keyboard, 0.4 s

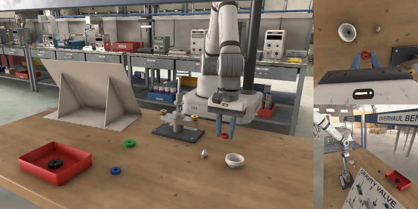R 219 354 760, 0 100 1, -86 0 50, 29. Base. Camera 420, 0 31 95, 100 1 0

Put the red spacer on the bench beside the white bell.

> d1 f33 s1 x3
